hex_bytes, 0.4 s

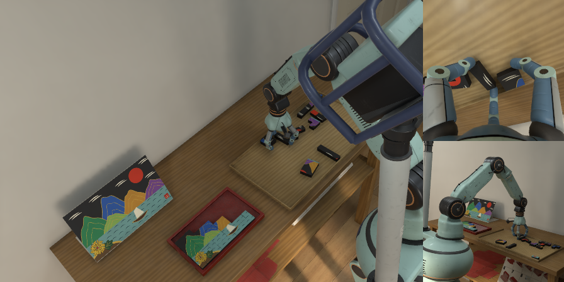R 96 1197 1096, 0 100 0, -96 0 27, 72, tips 0 -45 147, 36 21 146, -39 23 147. Base. Camera 1221, -10 73 68, 99 13 0

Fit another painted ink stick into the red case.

8058027858008008009D38008397FA7D97EA7F88207E57FB800800800
